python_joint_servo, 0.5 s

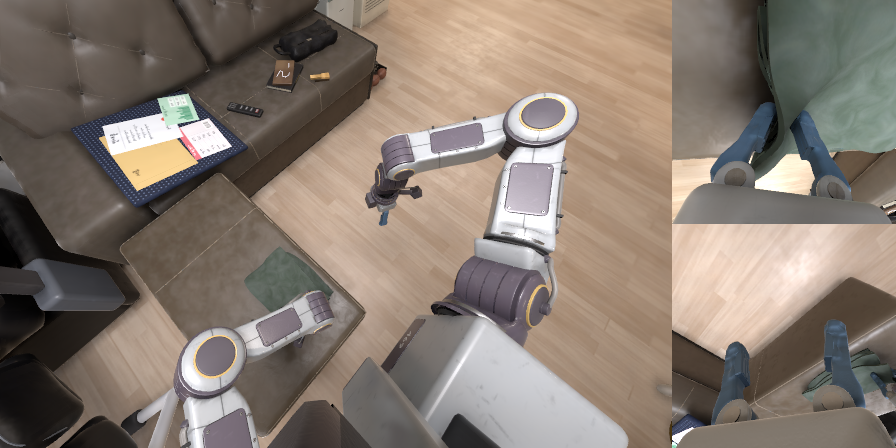R joints 131 65 33 122 66 -4 -100, 297 -336 185, -1 0 -100, -86 50 0, 72. L joints 85 -14 49 99 57 24 -68, 264 -1 38, 25 0 -97, 97 -1 25, 14. Torso joints 397. Base. Camera 198 -41 795, 24 -27 -93, -74 -68 0
right.servo_j([2.290, 1.137, 0.574, 2.134, 1.155, -0.072, -1.748])
right.gripper.move(0.072)
left.servo_j([1.477, -0.246, 0.859, 1.731, 0.994, 0.425, -1.185])
left.gripper.move(0.014)
torso.move(0.397)
base.move(0.000, 0.000, 0.000)

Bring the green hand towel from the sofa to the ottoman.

right.servo_j([2.291, 1.138, 0.574, 2.134, 1.156, -0.072, -1.749])
left.servo_j([1.403, -0.264, 0.892, 1.778, 1.094, 0.500, -1.100])
left.gripper.move(0.030)
